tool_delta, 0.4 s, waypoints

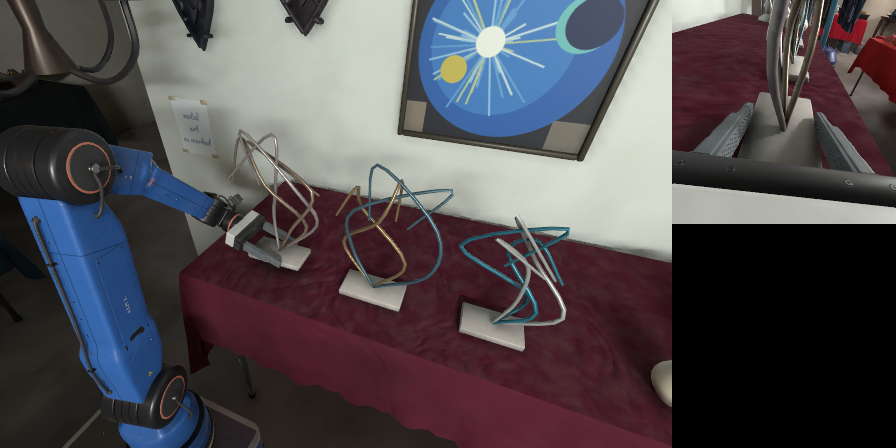R -147 644 757, 88 32 -36, -38 0 -93, 90. Camera 684, 0 58 81, 100 -1 0

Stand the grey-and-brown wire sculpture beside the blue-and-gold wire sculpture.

R489512505500500500490
